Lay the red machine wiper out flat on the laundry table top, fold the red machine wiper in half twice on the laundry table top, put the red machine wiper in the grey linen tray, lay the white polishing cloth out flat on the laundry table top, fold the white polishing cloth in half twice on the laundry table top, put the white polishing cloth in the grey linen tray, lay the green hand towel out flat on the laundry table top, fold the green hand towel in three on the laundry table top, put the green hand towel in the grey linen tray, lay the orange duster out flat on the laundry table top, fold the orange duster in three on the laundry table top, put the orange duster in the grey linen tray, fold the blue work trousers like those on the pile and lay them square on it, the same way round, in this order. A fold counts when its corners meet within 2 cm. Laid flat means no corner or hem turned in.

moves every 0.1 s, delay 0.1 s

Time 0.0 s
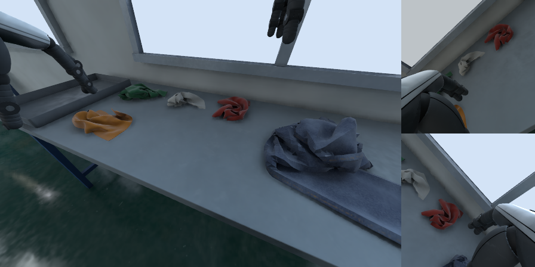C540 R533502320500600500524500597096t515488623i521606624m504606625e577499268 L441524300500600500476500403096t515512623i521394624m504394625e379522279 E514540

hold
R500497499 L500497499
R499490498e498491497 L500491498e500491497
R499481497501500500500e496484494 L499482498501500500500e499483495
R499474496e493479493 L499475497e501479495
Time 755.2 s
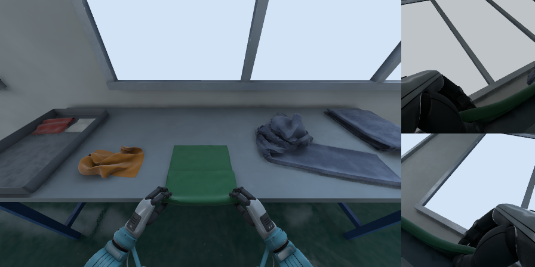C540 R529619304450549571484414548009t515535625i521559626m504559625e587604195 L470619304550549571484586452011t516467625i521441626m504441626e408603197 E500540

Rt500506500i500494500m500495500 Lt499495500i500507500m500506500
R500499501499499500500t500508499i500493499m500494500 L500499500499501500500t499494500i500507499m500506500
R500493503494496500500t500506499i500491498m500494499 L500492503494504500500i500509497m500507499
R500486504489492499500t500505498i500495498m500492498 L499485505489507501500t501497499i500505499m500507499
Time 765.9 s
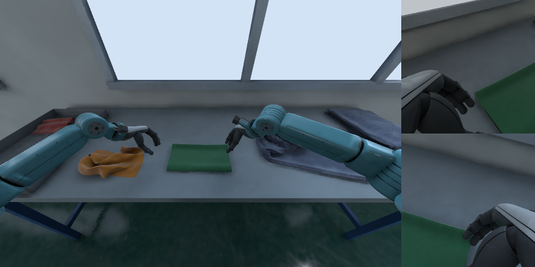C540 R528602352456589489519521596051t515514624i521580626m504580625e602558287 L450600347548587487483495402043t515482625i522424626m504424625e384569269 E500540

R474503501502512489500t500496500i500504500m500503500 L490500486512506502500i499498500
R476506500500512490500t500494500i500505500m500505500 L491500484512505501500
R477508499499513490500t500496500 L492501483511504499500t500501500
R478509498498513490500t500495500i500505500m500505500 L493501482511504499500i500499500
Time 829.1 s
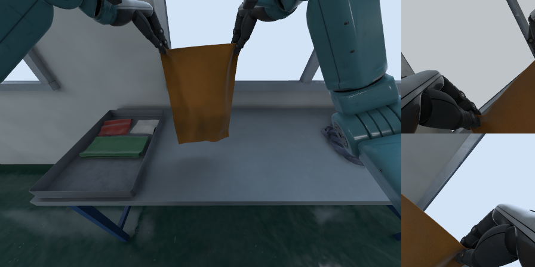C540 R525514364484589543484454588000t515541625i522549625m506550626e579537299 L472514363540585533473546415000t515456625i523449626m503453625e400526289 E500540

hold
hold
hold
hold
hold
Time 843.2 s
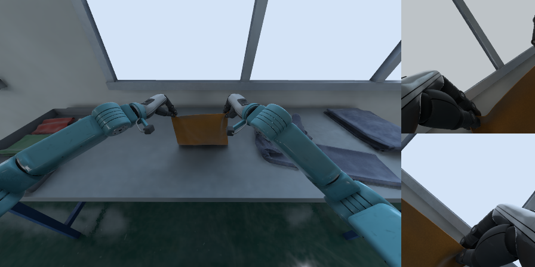C540 R526571362481580558486440579000t514541625i522549625m506550626e592583280 L472571362542577548476561424000t516456625i523449626m503453625e390567277 E500540

R500525472502500501500e512517475 L500525473502500499500
R501524472502500500500 L501525473502500499500
R501523472502500500500 L501524473502500500500
R500524473502500500500 L500524473502501499500
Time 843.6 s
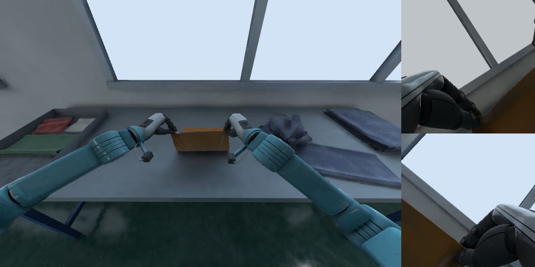C540 R526583349480577560487437576000t514541625i522549625m506550626e597593267 L472583349543575550476563426000t516456625i523449626m503453625e386578265 E500540

R499525474502499501500 L499524473502501499500e493514475
R499524475503498501500 L499524474503502499500
R500524474503498501500 L500524475503502499500
R500524474503498501500 L499524475503502498500
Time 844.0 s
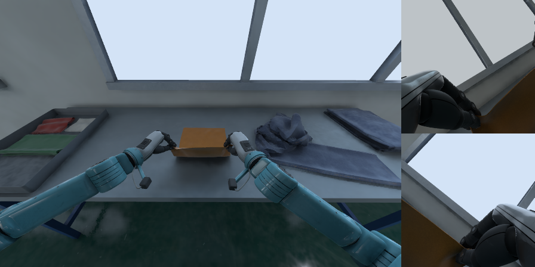C540 R526593338479575563486434574000t514541625i522549625m506549626e600598254 L472593338545572552476566429000t515456625i523449626m503453625e384584253 E500540

R500524474503497501500 L499523475503502498500
R500525475503498501500e507505468 L499523475502502498500
R500522478503499501500 L500521479502502499500
R500519482502499501500 L500519482502501499500
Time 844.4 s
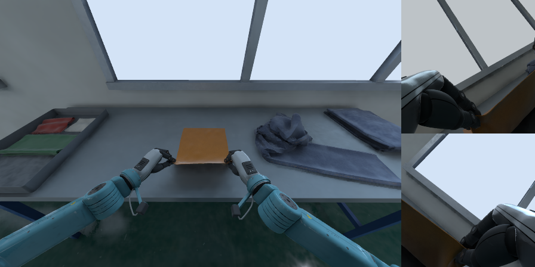C540 R526602328476572565485431571000t514541625i522548625m506549626e603601243 L472601328548569553476569432000t515456625i523449626m503453625e384589243 E500540

R500518484502499501500 L500518484502501499500
R500518484502499502500 L500518485502501498500
R500517483502499502500 L501518485502500498500
R501517483502499501500 L501518485502500499500
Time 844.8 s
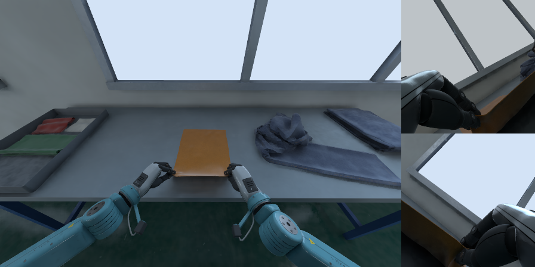C540 R525609321474569567486428568000t514541625i522548625m506549626e603603232 L472609321551567555476572435000t515457625i523449626m503453625e387595232 E500540

R501515485503500501500 L500515487503500499500
R500513488504500501500 L500513488503500499500
R499511490504500501500 L500513489503500499500
R499510491503500501500e496501486 L500511490503500499500
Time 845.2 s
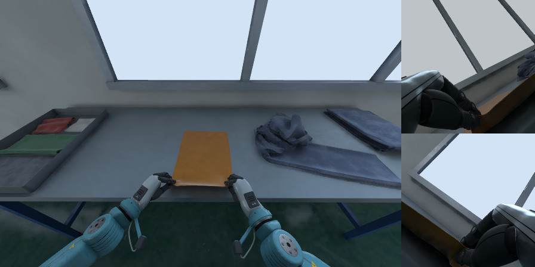C540 R526616315472566570486425565000t514541625i522548625m506549626e602604222 L472616316552564557477575437000t515457625i523449626m503453625e393600220 E500540

R500506495502500500500 L500507493502500499500
R500502498
hold
hold
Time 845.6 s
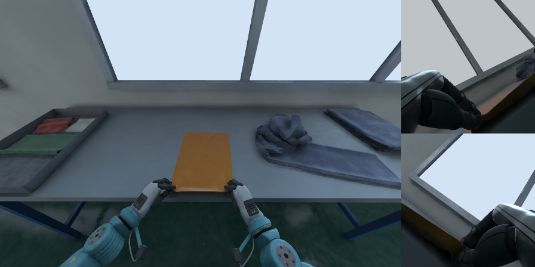C540 R525618312472564572486423563000t514540625i522548625m506549626e600604218 L472619313552562559478577440000t515457625i523449626m503453625e399603213 E500540

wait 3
R501500501
R501499501 L501500501
hold
hold
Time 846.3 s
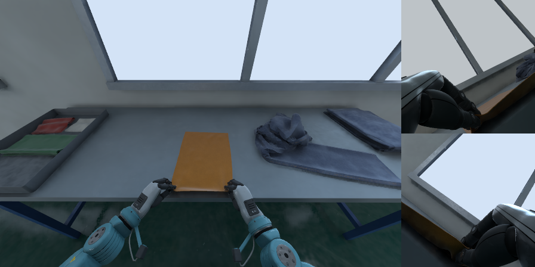C540 R526618313472564572487423563000t514540625i522548625m506549626e601604218 L472619313552562559478577440000t515457625i523449626m503453625e399603213 E500540

hold
R500499501t504527487i497483491m499490494 L501498501t503471487i496520491m501508495
R500499503t502518493i498491496m498495496 L502497503t501481492i497513494m501504497
R499498503t501501498i499506500m498505498 L502497504t500499498i499497500m501495499
R499498503t501500499i499504500m498503499 L502497504t500500499i499500499m501497500
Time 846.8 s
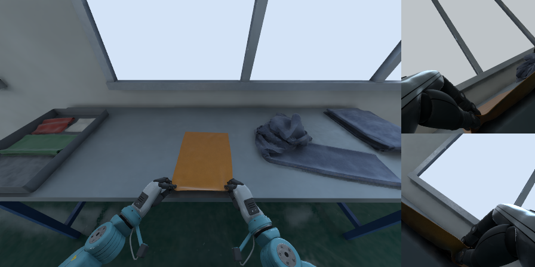C540 R526618313472564572487423563000t514540625i522550625m506550626e601604219 L473618314552562559478577440000t515457625i521449626m503453625e398603215 E500540

R499497503t502494500i500511501m499509500 L502497503t500505499i500498499m501492501
R501498502t502496501i500505500m499506501 L501497502i499501498m501494501
R504498495500497502500t501492500i500508499m499509500 L496497496t499509499i499495498m502489500
R508499488499493503500t500497500i500501499m500502500 L492498490t500506499i500497499m500497500
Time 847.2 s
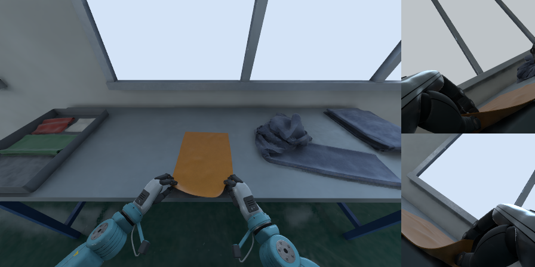C540 R526617314472564572487423563008t515536624i521559626m504559625e602603219 L474617315552562559478577440001t515461624i521446625m504445625e397602216 E500540

R511499485499491504500t500493500i500506500m500506500 L490499486t500507500i500493501m500495500
R511499486499491504500t500497500i500503500m500502500 L491498487
R507495491497490502500t500492500i500507500m500507500 L495494492498502501500t500508501i500491501m500491500
R503490497494490501500t500498500i500502500m500502500 L499489496495504502500t500503501i500497500m500496500
